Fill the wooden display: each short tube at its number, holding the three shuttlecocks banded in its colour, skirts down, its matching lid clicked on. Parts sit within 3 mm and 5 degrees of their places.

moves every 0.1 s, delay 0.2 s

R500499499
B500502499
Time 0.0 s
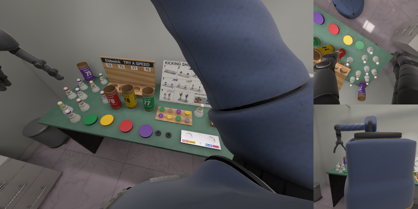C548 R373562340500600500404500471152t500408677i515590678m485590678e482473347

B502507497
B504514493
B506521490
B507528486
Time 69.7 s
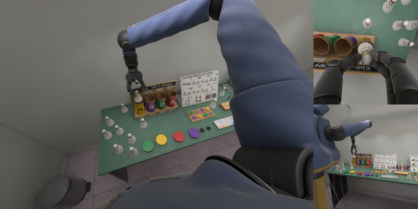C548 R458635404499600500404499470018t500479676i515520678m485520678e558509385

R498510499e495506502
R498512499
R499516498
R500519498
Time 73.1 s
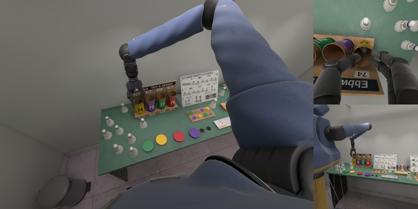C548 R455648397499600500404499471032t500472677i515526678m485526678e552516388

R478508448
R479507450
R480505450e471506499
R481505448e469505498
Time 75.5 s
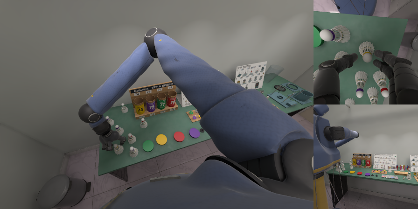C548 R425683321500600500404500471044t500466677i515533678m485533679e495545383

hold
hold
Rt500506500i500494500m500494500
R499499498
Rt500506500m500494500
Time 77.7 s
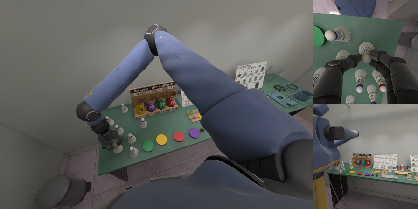C548 R424673320500600500404500471018t500479677i515520678m485520678e497537382

R499448499e512463498
R500447500e514463497
R500446505e518462497
R502450511e523465498
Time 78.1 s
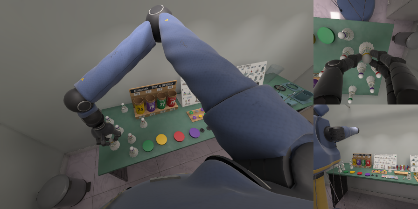C548 R424651320499600501404499470018t500479677i515520678m485520678e501521381

R507455522e532469501
R512461531
R517473541
R518483546
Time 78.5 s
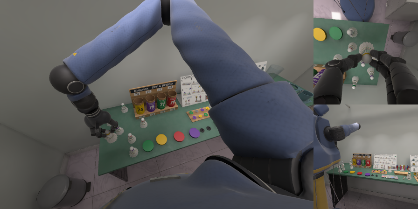C548 R427634327499600501404500470018t500479677i515520678m485520678e514507381

R519492548e541496507
R518497548e537498506
R519499546e536501505
R520499546e535503505
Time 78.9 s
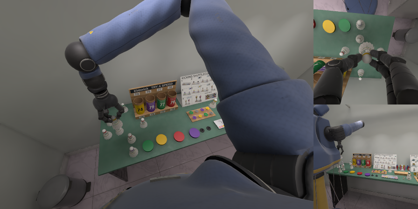C548 R435628348500600500404499470018t500479677i515520678m485520678e531505383

R520499547e534503504
R519498549e531502503
R519499549e528503502
R518498548e525502501
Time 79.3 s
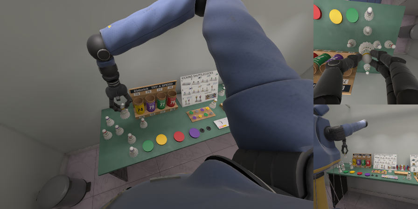C548 R443628366500600500404500470018t500479677i515520678m485520678e545505385

R518499548e523503500
R518499549e520503500
R516498544
R512497536
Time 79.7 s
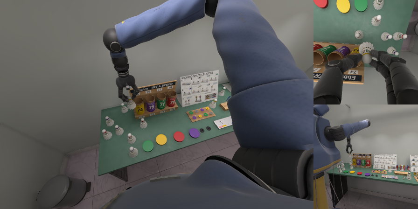C548 R452628390500600499404500470018t500479677i515520678m485520678e555505385

R509501526
R507506519
R503509511
R501511505
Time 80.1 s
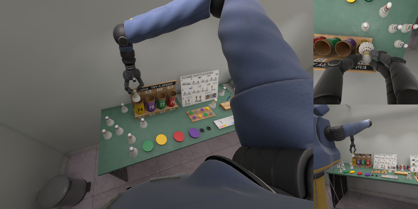C548 R457629402500600500404500470018t500479677i515520678m485520678e559507385

R500510501
R500508499
hold
hold
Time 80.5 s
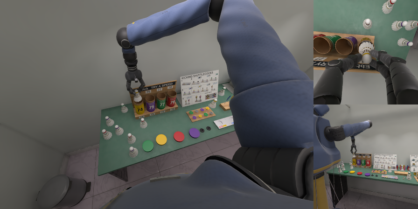C548 R458633404500600500404500470018t500479677i515520678m485520678e558510386

hold
R501502498t500504498i500498499
R502504498t500503498m500498499e500502501
R501507498i500499500
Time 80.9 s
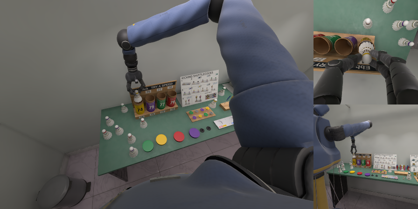C548 R458634404500600500404500470018t500479677i515520678m485520678e559511386

R500508498t500502499
R500512498
R500515499
R500518500
